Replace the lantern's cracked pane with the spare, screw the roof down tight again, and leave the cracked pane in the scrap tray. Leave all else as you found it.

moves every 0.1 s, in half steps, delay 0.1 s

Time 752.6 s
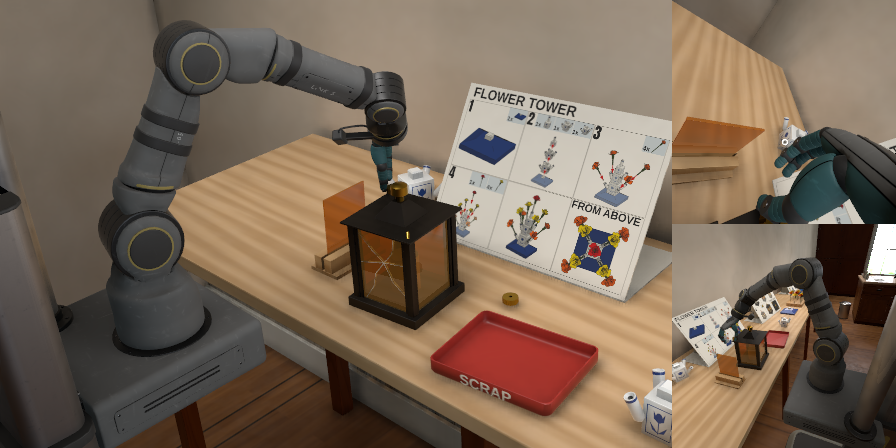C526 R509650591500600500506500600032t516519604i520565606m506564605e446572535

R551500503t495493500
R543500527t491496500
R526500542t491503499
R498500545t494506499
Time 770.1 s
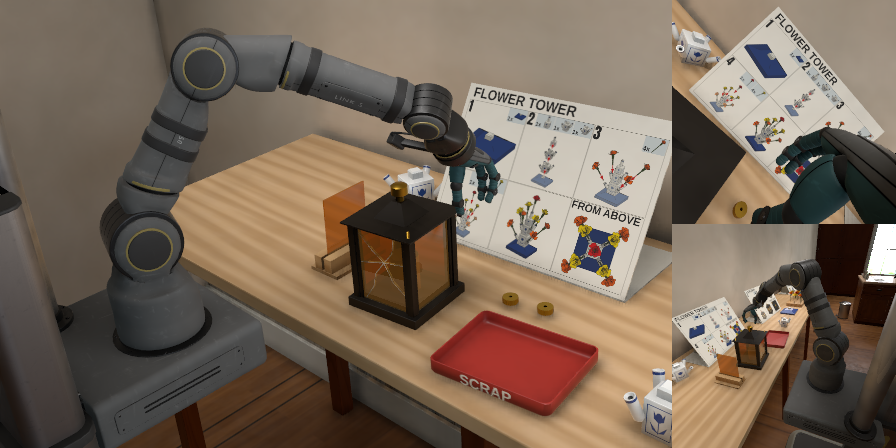C526 R539645557500600500572500569048t513509605i520569606m505570605e450574532

R385434539500490502500
R390440534500490502500
R410458530500492502500
R431476524500492502500
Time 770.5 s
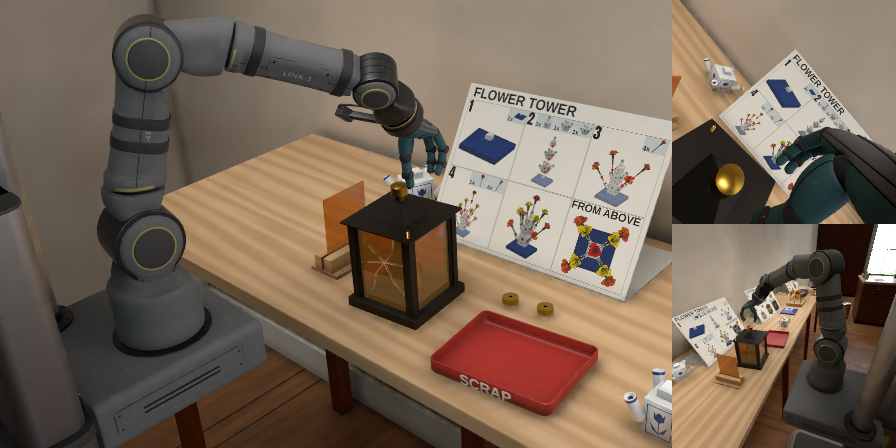C526 R521635563500600500568500573048t513509605i520569606m505570605e433567527

R458492518
hold
hold
hold
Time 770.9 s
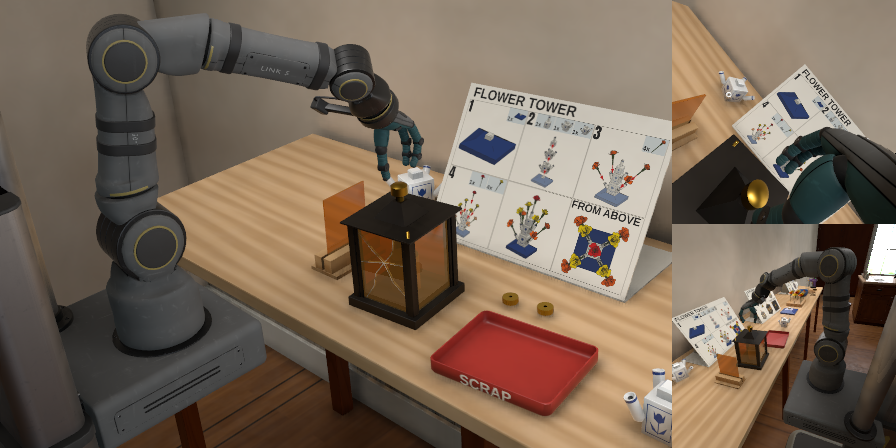C526 R513633566500600500566500575048t513509605i520569606m505570605e426565523

hold
R500522500
R500542500t500504500i500498500m500497500
R500554502t500506500i500496500m500495500
R502548502t500506500
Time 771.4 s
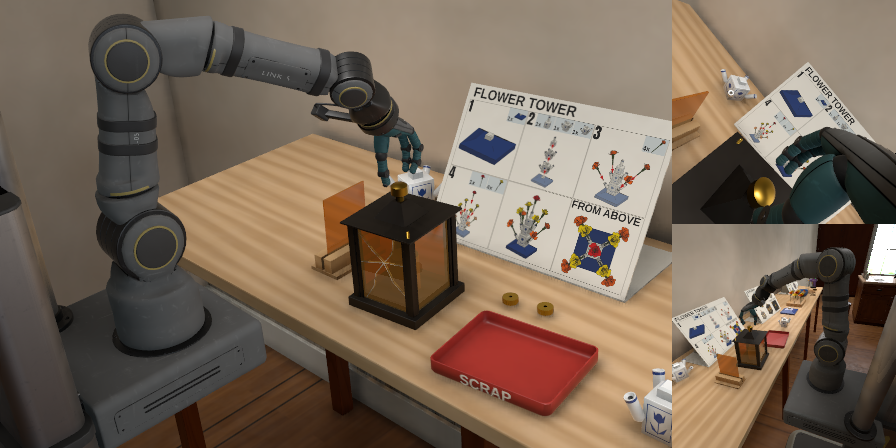C526 R513637566500600500566500575045t513511605i520568606m505568605e427565523

R502530502t500505500i500495500m500495500
R502516502t500504500i500494500m500495500
Rt500504500i500494500m500495500
Rt500504500i500493500m500495500
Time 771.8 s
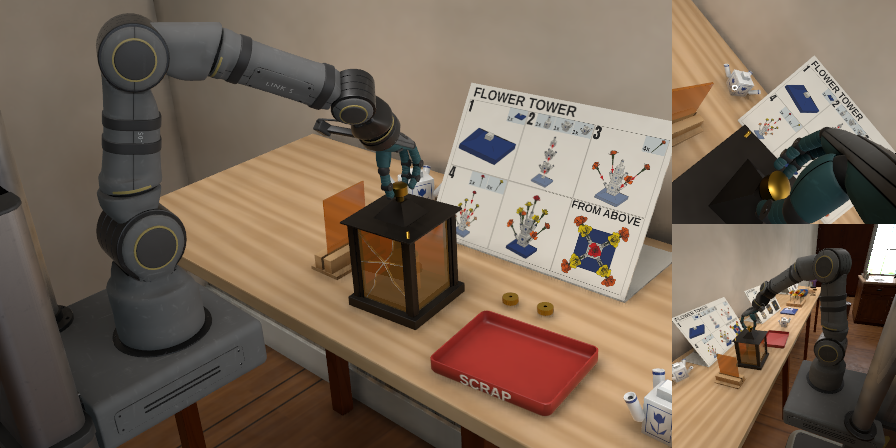C526 R513642566499600500566500575032t513517605i520562606m505562605e429566525

Rt500504500i500493500m500495500
Rt500499500i500493500m501495500
Rt500499500i500493500m501495500
Ri500497499m500495500
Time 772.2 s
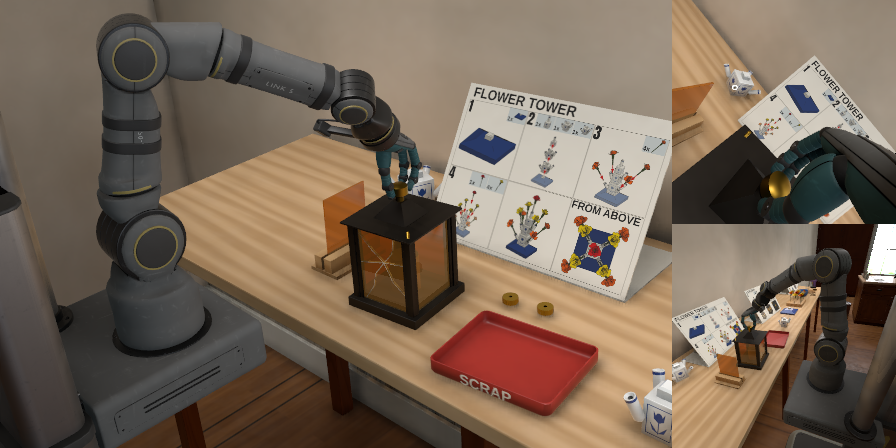C526 R513642566500600500566500575025t513518605i520554606m505556605e429566525

Rt500506499i500496499m500499499
Rt501514497i499494498m499496498
Rt502521494i499490496m499493496
Rt502522494i498489496m500492497
R502496500i498489496m500491497
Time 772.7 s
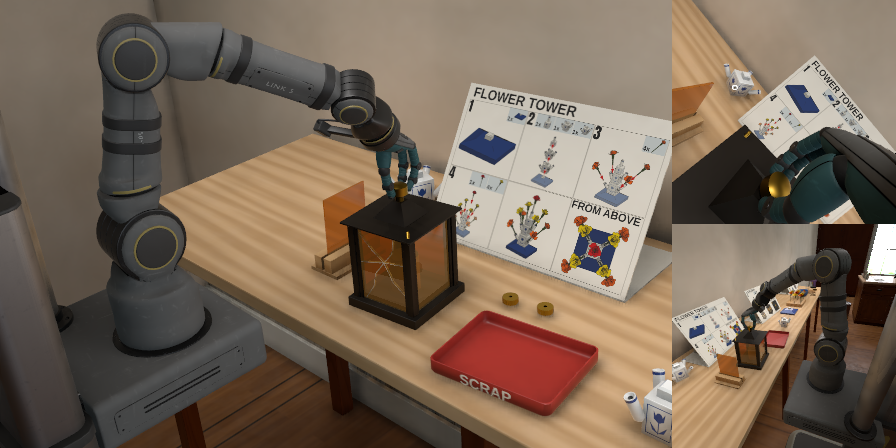C526 R513642566500600500566500575020t513520604i520552605m505554605e429566525

R502490498
R502482498t501521494
R500474498
R500468500
R500462502
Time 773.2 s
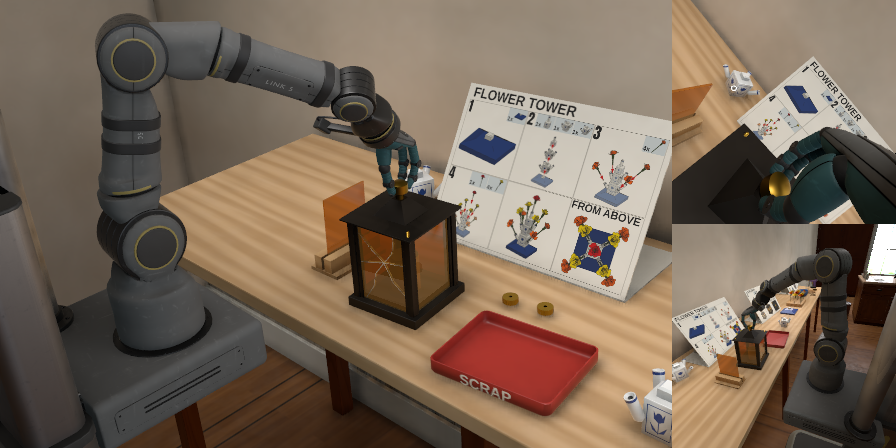C526 R513640566500600500566500575020t513520605i520552605m505554605e428566524

R502464502
R500470502
R500480500
hold
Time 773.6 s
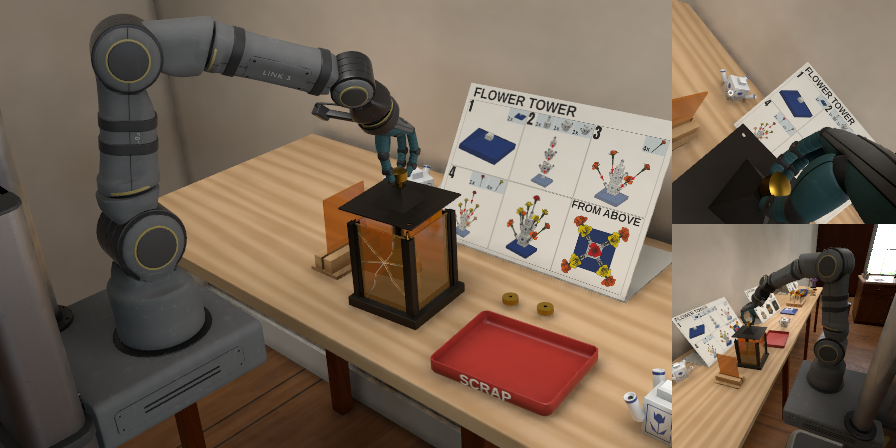C526 R513635566500600500566500575020t512520604i520552605m505554605e427565523

hold
hold
R483498521
R461498545500502498500
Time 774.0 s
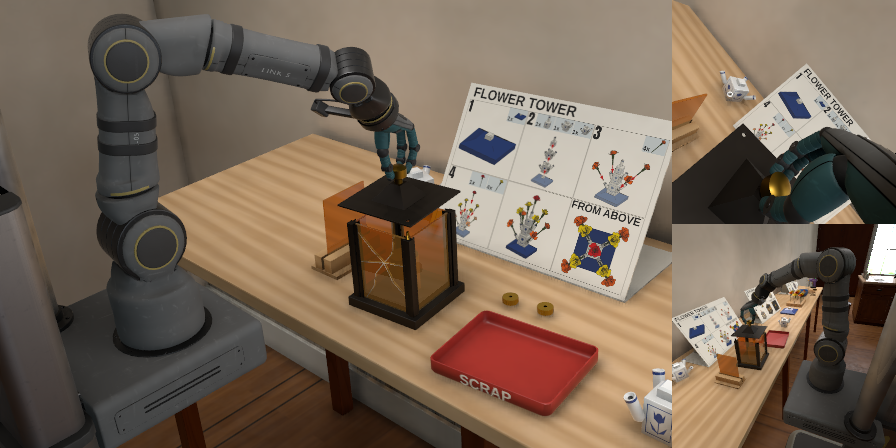C526 R513634566500600500566500575020t512520604i520552605m505554605e426565523

R437498578498502498500
R420496599498504498500
R414496609
R410494611500504500500
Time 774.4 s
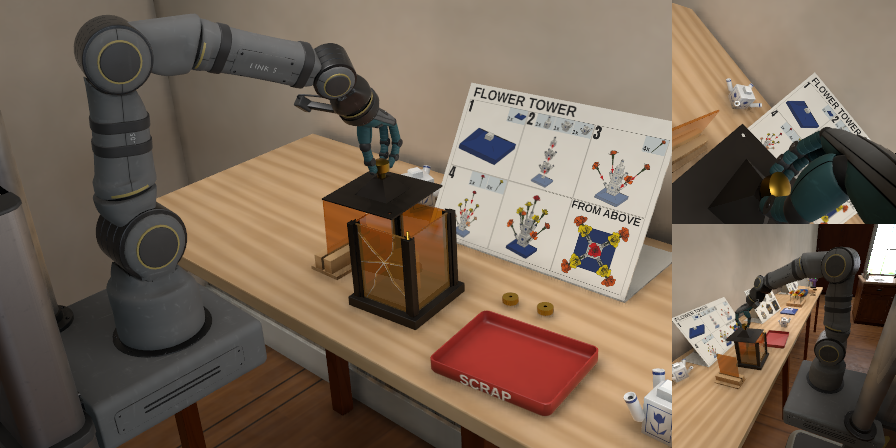C526 R505634577500600499567500574020t512520604i520552605m505554605e422565522

R412494611500504500500
R412496609500506500500
R414498609
R413502607502504498500
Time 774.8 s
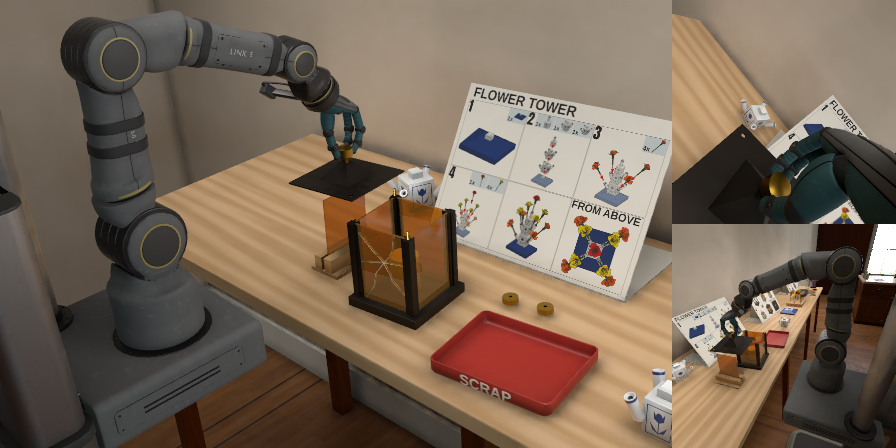C526 R490634595501600498569501573020t512520604i520552605m505554605e420565523

R413512607502504498500
R413530605500506500500
R422556597500506500500t503521493m500490495
R433582583
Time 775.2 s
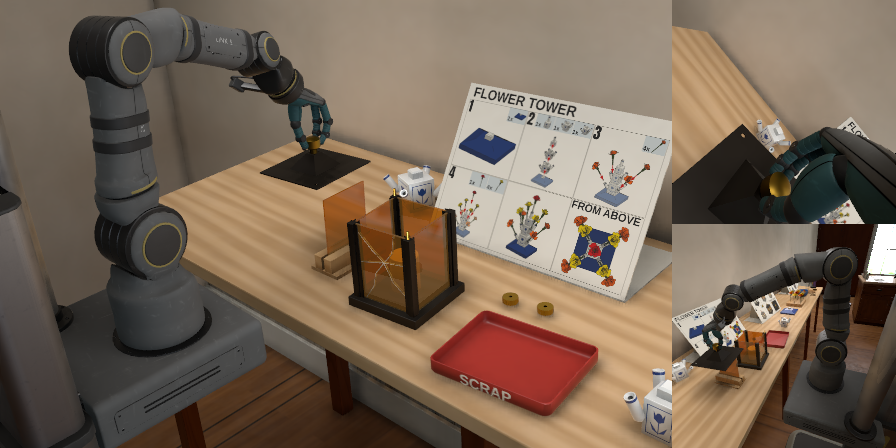C526 R476636613502600498570500571020t512520604i520552605m505554605e422565528

R450606562502504500500
R463622543502504500500
R475630529500506500500
R483632519
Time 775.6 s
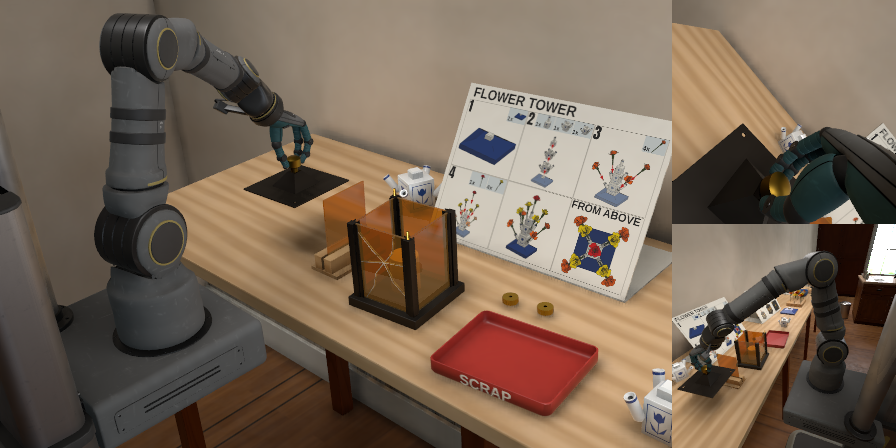C526 R466652625502600498572500569020t513520604i520552605m506554605e429568540

R492624512500504498500
R499614504500504498500
R502592500
R506570499t502515496i498491498m499492497
